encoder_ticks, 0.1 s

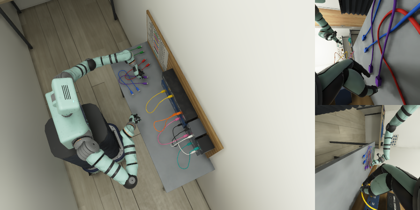R joints 41 67 -51 140 48 -54 -2, 407 -120 979, 71 -1 -70, 0 100 0, 0, tips 13 32 105, 13 47 106, 5 37 62. L joints 39 40 -20 68 120 -80 -106, 584 226 885, 64 -30 -71, 43 90 0, 17, tips 12 -19 105, 13 -59 106, 5 -37 62. Torso joints 282. Base. Camera 287 -608 2576, 16 31 -94, 91 -42 2
2509,2805,1470,3638,2590,1429,2026,0,13,32,105,13,47,106,5,37,62,2497,2500,1815,2819,3418,1135,839,17,12,-19,105,13,-59,106,5,-37,62,282,0,0,2048

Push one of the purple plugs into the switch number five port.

2509,2805,1470,3638,2590,1429,2026,0,13,32,105,13,47,106,5,37,62,2502,2478,1814,2780,3408,1140,807,10,12,-27,105,13,-53,106,5,-37,63,282,0,0,2048
